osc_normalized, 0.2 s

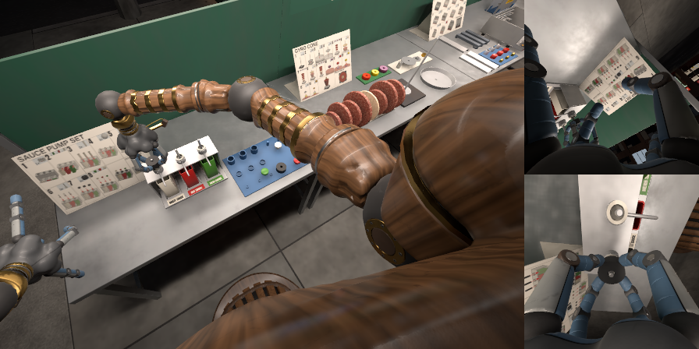R 755 109 1030, 0 0 -100, -80 60 0, 45, tips 0 -31 179, 32 0 178, 0 33 179, -33 0 179. L 570 440 1082, 75 2 -66, -3 100 0, 57, tips 0 39 179, 146 0 158, 0 -38 179, -145 0 158. Base. Camera 97 -28 1773, 45 -25 -86, -48 -88 0

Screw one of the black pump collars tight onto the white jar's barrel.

[0.003, -0.004, -0.089, -0.002, 0.002, 0.208, 0.70, 0.000, 0.000, -0.006, 0.007, 0.006, 0.007, -0.006, -0.012, -0.009, 0.000, -0.005, 0.007, 0.000, 0.000, 0.000, 0.000, 0.000, 0.000, 0.41, 0.000, 0.000, 0.000, 0.000, 0.000, 0.000, 0.000, 0.000, 0.000, 0.000, 0.000, 0.000, 0.000, 0.000, 0.000]
